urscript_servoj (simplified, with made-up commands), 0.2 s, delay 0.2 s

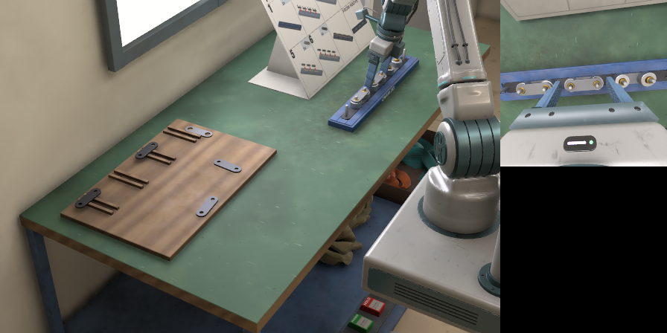R joints 51 43 -2 89 14 43 -62, 447 -455 56, 18 0 -98, -1 -100 0, 86. Torso joints 494. Base. Camera -254 1257 1058, 44 -69 -58, -85 -53 -2
servoj([0.8978, 0.7434, -0.0336, 1.5515, 0.2498, 0.7502, -1.0867])
rq_move(56)
set_torso([0.494])
set_base([0.000, 0.000, 0.0000])

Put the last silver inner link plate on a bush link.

servoj([0.8691, 0.7095, -0.0560, 1.5479, 0.2438, 0.7878, -1.0291])
set_base([0.000, 0.000, 0.0004])
